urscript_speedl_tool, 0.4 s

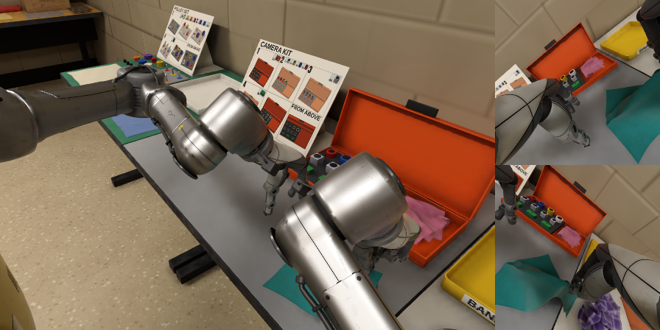R 195 434 360, 0 100 0, 79 0 62, 0, tips 17 40 135, 18 54 135, 7 48 67, -12 47 60. L 73 433 518, 0 100 0, -79 0 -61, 59, tips 12 -12 137, 22 -95 139, 5 -79 130, -11 -44 69. Base. Camera 585, 0 56 83, 100 0 0

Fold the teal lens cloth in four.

speedl(in_tool([0.000, 0.000, 0.000, 0.00, 0.00, 0.00]), a=5) # right
rq_move(254) # right
set_thumb([0.000, 0.000, 0.000]) # right
set_index([0.000, 0.000, 0.000]) # right
set_middle([0.000, 0.000, 0.000]) # right
set_ring([0.000, 0.000, 0.000]) # right
speedl(in_tool([0.000, 0.000, 0.000, 0.00, 0.00, 0.00]), a=5) # left
rq_move(0) # left
set_thumb([-0.002, 0.022, -0.004]) # left
set_index([0.005, -0.008, -0.001]) # left
set_middle([0.000, -0.030, 0.001]) # left
set_ring([0.000, 0.000, 0.000]) # left
set_base([0.000, 0.000, 0.000])
